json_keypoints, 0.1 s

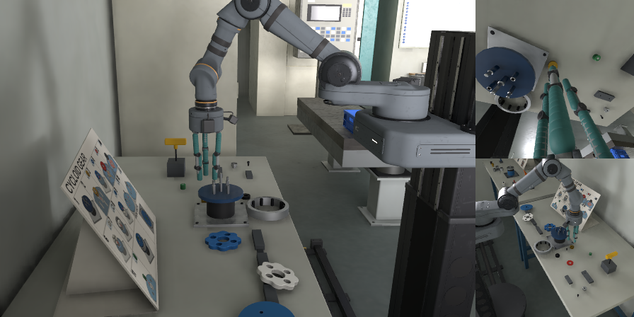R 558 -160 90, -1 0 -100, 92 -40 0, 36. Base. Camera 559 1097 532, -7 -95 -30, -100 7 2
{"arm": {"points": [558.8, -160.0, 210.1, 532.7, -149.1, 90.2, 583.6, -171.4, 90.0]}, "base": [0.0, 0.0, 0.000]}

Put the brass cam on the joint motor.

{"arm": {"points": [559.7, -160.5, 183.1, 533.2, -150.4, 63.2, 584.9, -171.0, 63.0]}}
